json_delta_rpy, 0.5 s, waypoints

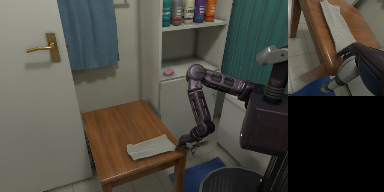R 360 22 517, -7 1 -100, 98 -17 -7, 59, tips 13 -10 103, 13 88 104, 5 36 62, -8 34 55, -18 33 50. Camera 239 829 1299, 34 -80 -49, -92 -38 -2

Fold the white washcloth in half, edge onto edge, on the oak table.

{"arm": {"position": {"x": -6.3, "y": -9.1, "z": -1.3}, "rotation": {"roll": 0.0, "pitch": 0.1, "yaw": 0.0}, "grip": 0.74, "thumb": {"thumb_x": 0.0, "thumb_y": -0.1, "thumb_z": 0.0}, "index": {"index_x": 0.1, "index_y": 1.2, "index_z": -0.7}, "middle": {"middle_x": 0.0, "middle_y": 0.0, "middle_z": 0.1}, "ring": {"ring_x": 0.0, "ring_y": 0.0, "ring_z": 0.1}, "little": {"little_x": 0.2, "little_y": 0.0, "little_z": -0.7}}}
